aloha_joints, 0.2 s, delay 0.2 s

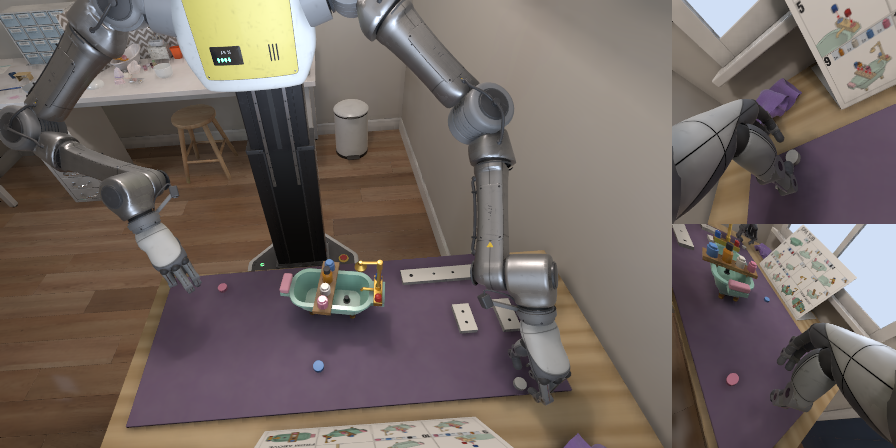R joints 13 56 -60 126 13 -51 42, 446 -194 122, 0 0 -100, 82 57 0, 39, tips 14 23 134, 26 78 135, 7 79 135, -11 44 71. L joints 35 49 -60 55 40 -23 47, 709 521 38, 3 0 -100, -98 -17 -3, 20, tips 15 -25 122, 17 -76 124, 7 -47 80, -11 -43 71. Torso joints 896. Base. Camera 947 163 780, -69 1 -72, 6 100 -5
[0.604, 0.847, -1.047, 0.958, 0.693, -0.409, 0.817, 0.20, 0.015, -0.025, 0.122, 0.017, -0.076, 0.124, 0.007, -0.047, 0.080, -0.011, -0.043, 0.071, 0.229, 0.977, -1.046, 2.201, 0.221, -0.883, 0.736, 0.38, 0.014, 0.023, 0.134, 0.026, 0.078, 0.135, 0.007, 0.079, 0.135, -0.011, 0.044, 0.071, 0.896, 0.000, 0.000, 0.000]

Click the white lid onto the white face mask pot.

[0.605, 0.833, -1.050, 0.935, 0.697, -0.397, 0.809, 0.19, 0.015, -0.025, 0.121, 0.017, -0.076, 0.124, 0.007, -0.047, 0.080, -0.011, -0.043, 0.071, 0.229, 0.977, -1.046, 2.201, 0.221, -0.883, 0.736, 0.38, 0.014, 0.023, 0.134, 0.026, 0.078, 0.135, 0.007, 0.079, 0.135, -0.011, 0.043, 0.070, 0.896, 0.000, 0.000, 0.000]
